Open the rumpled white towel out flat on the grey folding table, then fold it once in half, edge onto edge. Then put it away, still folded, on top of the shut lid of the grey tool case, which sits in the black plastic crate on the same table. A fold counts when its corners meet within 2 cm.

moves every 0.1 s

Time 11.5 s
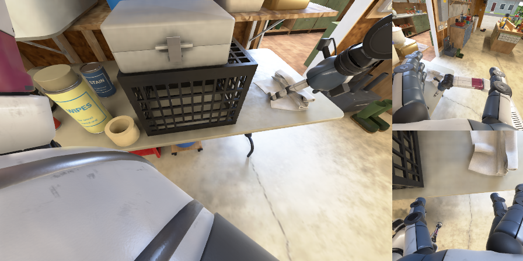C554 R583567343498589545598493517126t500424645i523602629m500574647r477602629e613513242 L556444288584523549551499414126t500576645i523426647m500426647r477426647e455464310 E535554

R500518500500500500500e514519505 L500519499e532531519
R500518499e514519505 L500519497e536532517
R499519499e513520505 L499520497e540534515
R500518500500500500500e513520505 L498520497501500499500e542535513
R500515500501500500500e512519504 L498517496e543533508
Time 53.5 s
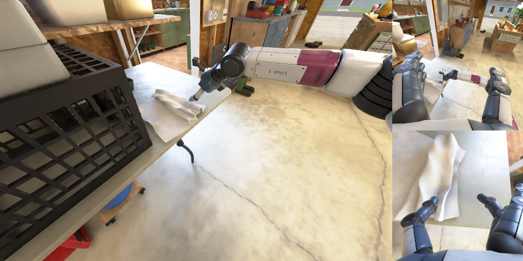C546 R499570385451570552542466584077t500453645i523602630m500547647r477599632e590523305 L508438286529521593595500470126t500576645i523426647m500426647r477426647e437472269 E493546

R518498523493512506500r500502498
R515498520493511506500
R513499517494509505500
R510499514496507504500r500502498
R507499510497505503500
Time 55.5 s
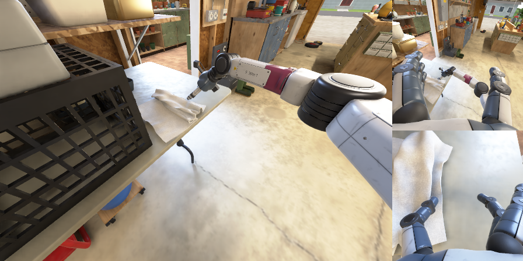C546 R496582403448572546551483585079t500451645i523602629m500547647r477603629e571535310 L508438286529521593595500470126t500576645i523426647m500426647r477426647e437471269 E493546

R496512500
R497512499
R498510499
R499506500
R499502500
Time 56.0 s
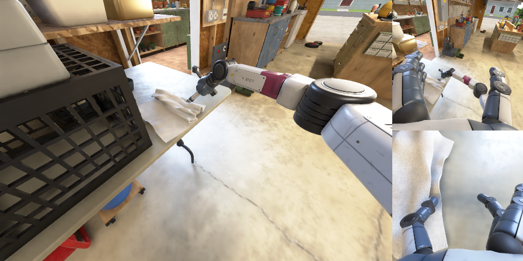C546 R495586403448572546551483584079t500451645i523602629m500547647r477603629e570538310 L508438286529521593595500470126t500576645i523426647m500426647r477426647e437472269 E493546

hold
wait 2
Rt500499500
R501500502500501500500
R504500505500503500500
R507501508501506500500
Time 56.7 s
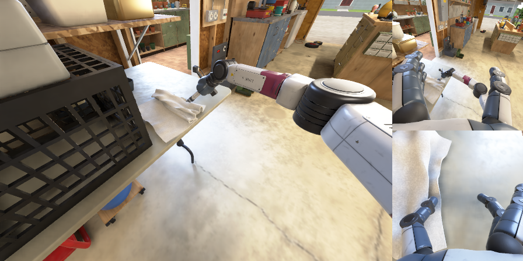C546 R496586404448572547552483583079t500450645i523602629m500547647r477603629e570538310 L508438286529521593595500470126t500576645i523426647m500426647r477426647e437472269 E493546

R509501511502508501500
R512500515502511501500
R515501519502513502500
R517501521502515502500
R519501521503516502500t500501500
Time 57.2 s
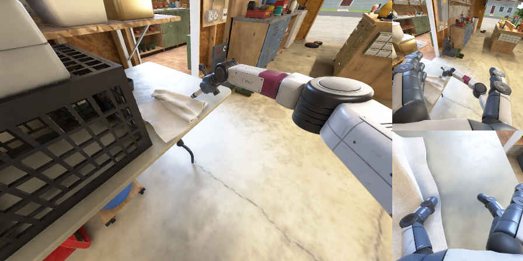C546 R504586413459569560571483568080t500450645i523602629m500547647r477603629e568537310 L508438286529521593595500470126t500576645i523426647m500426647r477426647e437472269 E493546

R521501521503516502500
R522502520504515502500
R523502520505515502500
R524501519505515503500
R524502518505514503500t500502500
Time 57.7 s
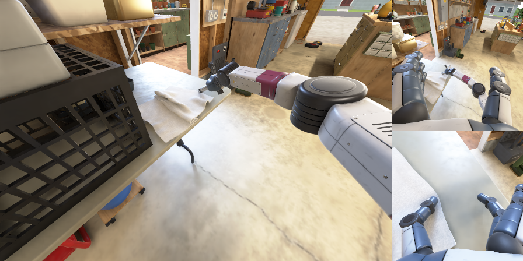C546 R516587424474562574588484545080t500450645i523602629m500547647r477603629e566537310 L508438286529521593595500470126t500576645i523426647m500426647r477426647e437472269 E493546

R524502516505513502500
R524501513505512502500
R526501511504511502500
R527501510503509501500
R527501509503508500500
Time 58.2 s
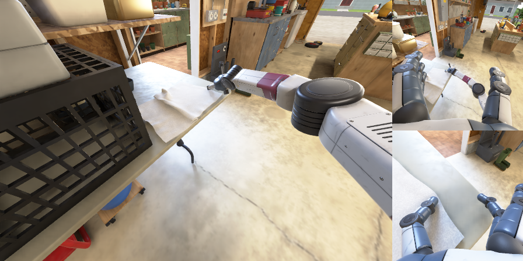C546 R530587431486556582595485526079t500451645i523602629m500547647r477603629e567538310 L508438286529521593595500470126t500576645i523426647m500426647r477426647e437472269 E493546

R528501508503508500500
R528501506503508501500
R528501506503508501500
R527501506503507501500
R524501505502507501500
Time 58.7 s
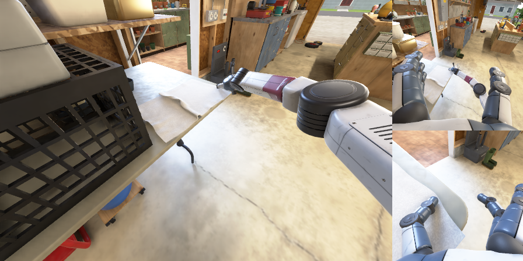C546 R543587434496552586598486513079t500451645i523602629m500547647r477603629e570539310 L508438286529521593595500470126t500576645i523426647m500426647r477426647e437472269 E493546

R520501504502506500500
R513497502
R506490500t500501501
R502482495500500500500
R501477489500500501500t500499500
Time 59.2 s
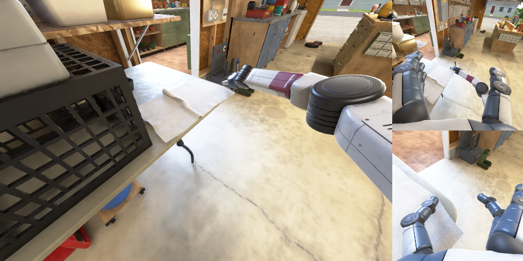C546 R550583434500550587599486508078t500452645i523602629m500547647r477603629e574537310 L508438286529521593595500470126t500576645i523426647m500426647r477426647e437471269 E493546

R501477481499498504500e537481493
R499480471498496507500
R499482464497495509500
R498483461497494510500
R497485463497494509500
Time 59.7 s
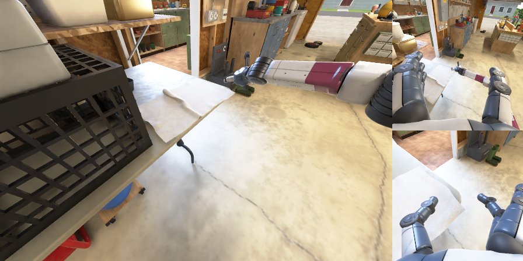C546 R549572417487552585599500515079t500451645i523602629m500547647r477603629e597527303 L508438286529521593595500470126t500576645i523426647m500426647r477426647e437472269 E493546

R498488469497495508500
R498491476497496506500
R498493483498497504500
R499496489499498503500
hold
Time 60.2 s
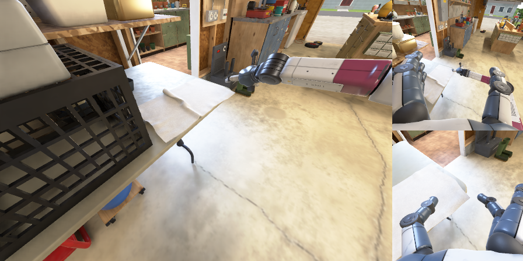C546 R549568407479553582598509520079t500451645i523602629m500547647r477603629e609524297 L508438286529521593595500470126t500576645i523426647m500426647r477426647e437472269 E493546

hold
hold
R492499499500497498500t500508500m500492500
R482498498500495496500t500512500m500488500
R473497497500492494500m500488500e489497507
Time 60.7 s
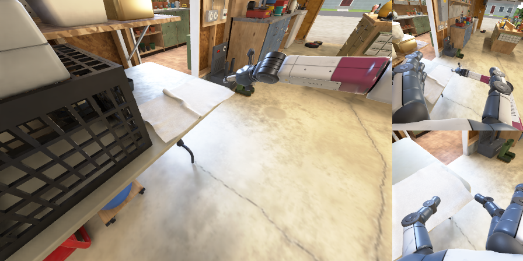C546 R545567406477553581597506524069t500456645i523602629m500542647r477603629e607523297 L508438286529521593595500470126t500576645i523426647m500426647r477426647e437472269 E493546

R468497496500490493500t500508500m500488500
R461496496500487492500t500511500m500488500
R455494495501486491500t500511500m500490500
R451494494501485490500t500511500m500495500
R449497493500484490500t500505500m500497500
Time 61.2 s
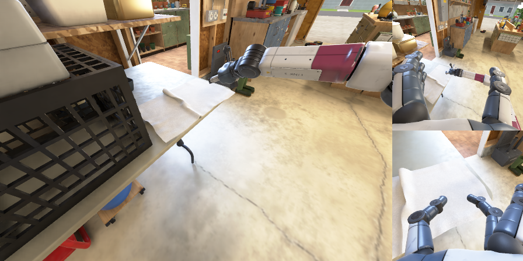C546 R520565403466558574587489548038t500471645i523602629m500526647r477603629e596518302 L508438285529521593595500470126t500576645i523426647m500426647r477426647e438471269 E493546

R448498493500484490500t500502499m500497499
R447501491500485490500t500506498i500497502m500489497r500498502
R447503490501486492500t500503499i500500501m500496499r500499500e466501510
R447505490501487494500t500506499i500497502m500493498r500498502e467505509
R448508489500487495500t500499501i500502498m500505502r500501499
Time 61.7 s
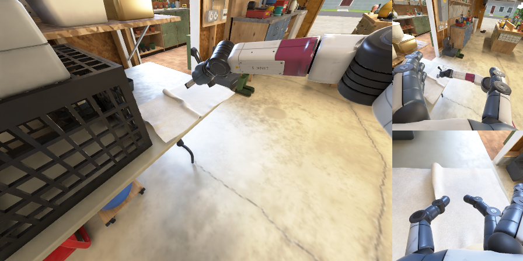C546 R492566397457563565569477569025t500476644i523600631m500519645r477600632e578517308 L508438286529521593595500470126t500576645i523426647m500426647r477426647e437471269 E493546

R447509489500488496500
R448510488500489496500i500502498
R449511487500489496500
R449512488500489496500m500501500
R449513488500489497500i500500501
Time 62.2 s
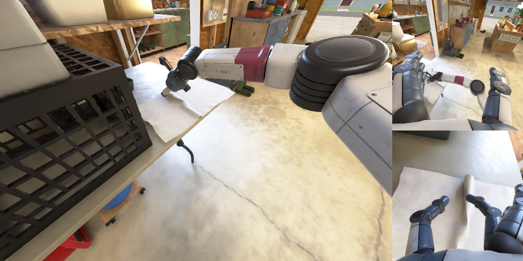C546 R464572390449567554551472582033t500474645i523602629m500524647r477601631e558521310 L508438285529521593595500470126t500576645i523426647m500426647r477426647e437471269 E493546

R451512488501490497500
R455510488501491497500i500501500
R461509490500492497500
R468509492500493498500
R476511494501495498500
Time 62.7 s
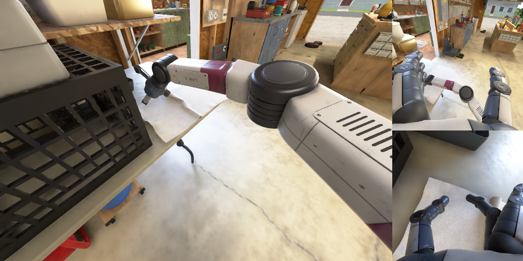C546 R443578385445570546536470588033t500474645i523602630m500524647r477601631e537529307 L508438285529521593595500470126t500576645i523426647m500426647r477426647e438471269 E493546

R483512496501497499500
R489513497
R494515498
R496515499500500500500
R497513499
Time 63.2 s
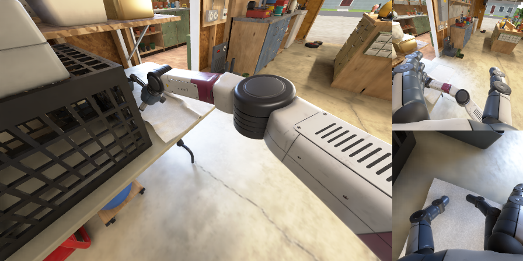C546 R439585383445570545534469589033t500474645i523602630m500524647r477601631e530535305 L508438285529521593595500470126t500576645i523426647m500426647r477426647e437471269 E493546

R495508496
R493503494
R490501491
R490501491
R491501491
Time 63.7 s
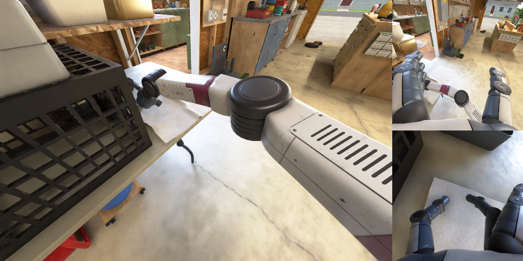C546 R434586380444570546534469589032t500475645i523602630m500524647r477601631e529535304 L508438286529521593595500470126t500576645i523426647m500426647r477426647e437472269 E493546

R492501492
R494501495t500498501
Rt500497501
hold
hold
R501493501t500495501m500501500
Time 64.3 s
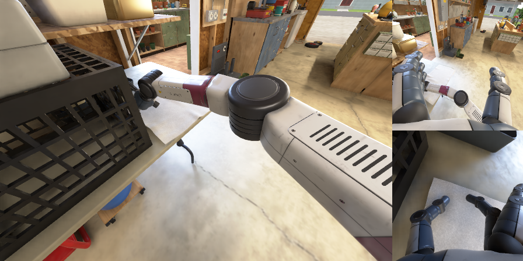C546 R433586378444570546534469589032t500475645i523602630m500524647r477601631e528535304 L508438286529521593595500470126t500576645i523426647m500426647r477426647e437471269 E493546

R503486501t500494501
R508479502t500496500
R514477503500502501500t500500499m500501500
R524480505499506504500
R534485506498509506500t500502500
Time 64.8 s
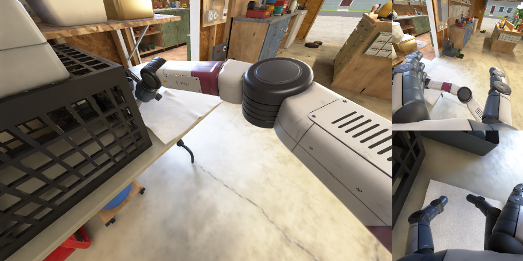C546 R437578379445569547537470588037t500471645i523602630m500525647r477601631e536527306 L508438285529521593595500470126t500576645i523426647m500426647r477426647e437471269 E493546

R543488507497511507500
R548488508497513508500
R550488509497513508500
R550489509497513508500
R550490508497514508500
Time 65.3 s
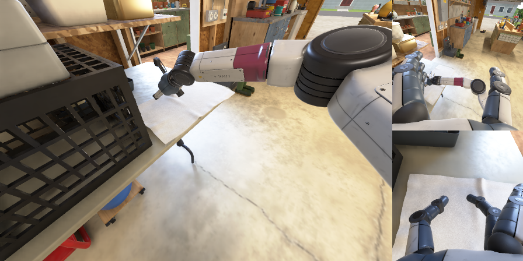C546 R464570384447563557561481577036t500473645i523602630m500526647r477601631e561518309 L508438285529521593595500470126t500576645i523426647m500426647r477426647e437471269 E493546

R550489508497514508500
R550488509497513509500
R551488509497513509500
R551491509497514508500
R550492509497515508500
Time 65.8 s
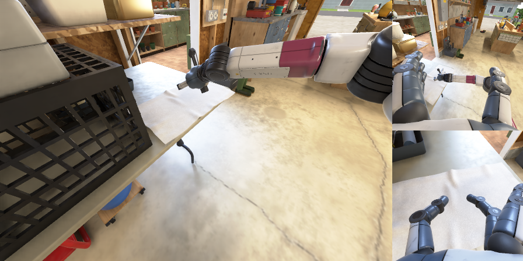C546 R491564389454558567581497559036t500473645i523602630m500526647r477601631e583515306 L508438285529521593595500470126t500576645i523426647m500426647r477426647e437471269 E493546

R550494509497515509500
R550497509497514510500e534509489
R549500509496513511500e533512488
R548503510496512512500
R547506509496511514500
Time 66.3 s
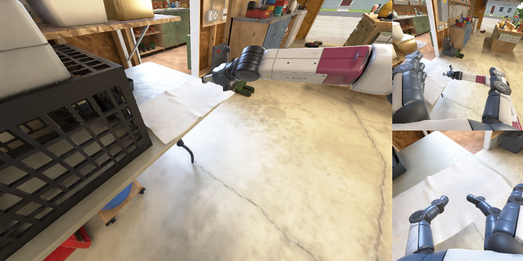C546 R517563394461555574592517537036t500473645i523602630m500526647r477601631e601520300 L508438286529521593595500470126t500576645i523426647m500426647r477426647e437472269 E493546

R545508509496511514500
R544510509497511514500
R543512509497510514500
R543514508496510514500
R541514508496511514500
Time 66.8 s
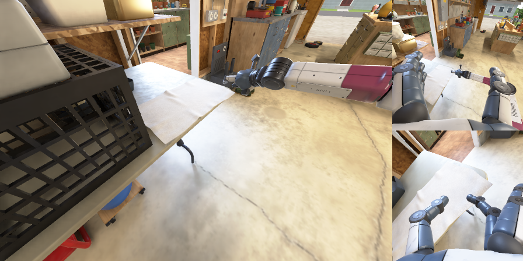C546 R539568399461550577590540519036t500473645i523602630m500526647r477601631e613527293 L508438286529521593595500470126t500576645i523426647m500426647r477426647e437472269 E493546

R536514508497510514500
R531516508497509513500
R524520508497509512500
R518521508498509511500
R513521507498508510500
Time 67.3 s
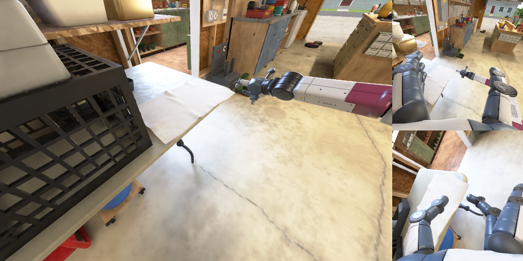C546 R555577403464546581579562500036t500473645i523602630m500526647r477601631e618535290 L508438286529521593595500470126t500576645i523426647m500426647r477426647e437472269 E493546

R508518506498506508500
R505513504499504506500
R503509503500503504500
R502505502500502502500
hold
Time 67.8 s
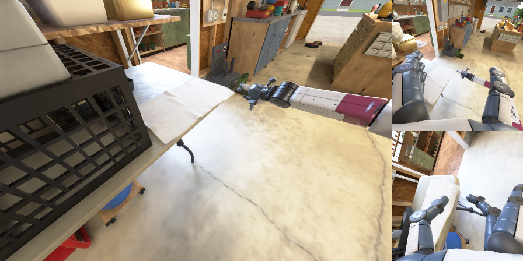C546 R559584406466544583570571492036t500473645i523602630m500526647r477601631e617541290 L508438286529521593595500470126t500576645i523426647m500426647r477426647e437472269 E493546

hold
hold
R498503502499501502500t500501500m500499500
R496505505497502504500
R494507507496502505500
R494507507496503505500e491504507
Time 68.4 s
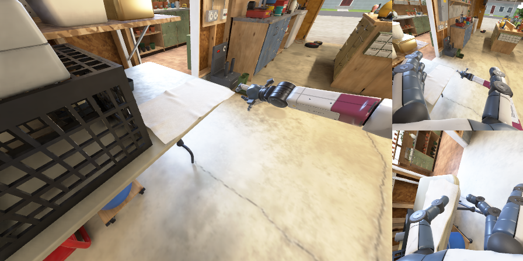C546 R557586408465545582567574488034t500473645i523602630m500525647r477601631e615541292 L508438286529521593595500470126t500576645i523426647m500426647r477426647e437472269 E493546

R494507506496502505500e492505506
R495506506497502504500e492502506
R496504508498501502500e491500507
R494504510e488500508
R495505511e487500509
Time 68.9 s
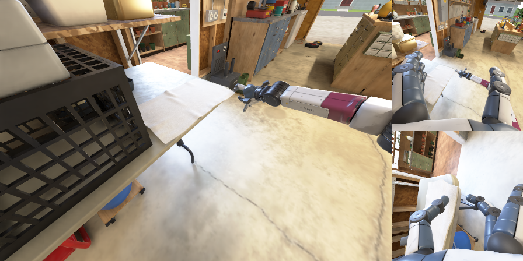C546 R555589411465547581562576482034t500473645i523602630m500525647r477601631e610542296 L508438285529521593595500470126t500576645i523426647m500426647r477426647e437471269 E493546

R494504512e486499509
R494503512e486499509
R494503512e485499509
R495503511e486499508
R496502509e488499506
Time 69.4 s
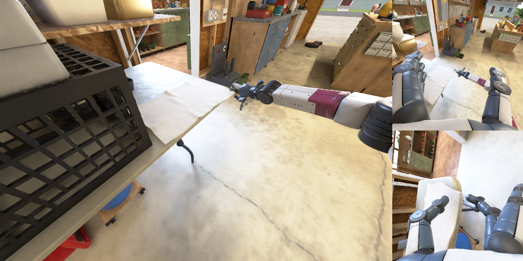C546 R552591417465547581562576482034t500473645i523602630m500525647r477601631e602541300 L508438285529521593595500470126t500576645i523426647m500426647r477426647e437471269 E493546

Re493500503
hold
hold
R500501500
hold
